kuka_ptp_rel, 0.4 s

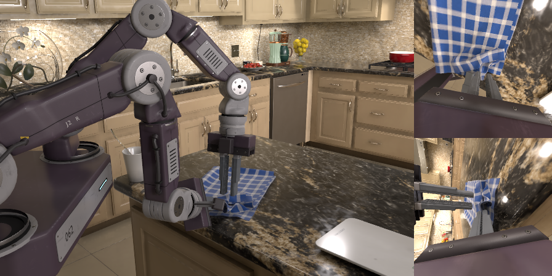R joints -38 62 117 150 65 -112, 394 218 32, 35 84 -42, 19 -50 -84, 2. L joints 11 39 100 10 47 48, 434 226 68, -7 -14 -99, 91 -41 0, 16. Torso joints 739. Camera 410 -694 480, -3 96 -28, 100 2 -3

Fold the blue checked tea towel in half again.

R: PTP_REL {A1 0.03, A2 0.03, A3 -0.11, A4 -0.05, A5 -0.09, A6 0.07}
R: GRIP(0.0)
L: PTP_REL {A1 -0.94, A2 -1.40, A3 -5.85, A4 -5.67, A5 3.86, A6 5.26}
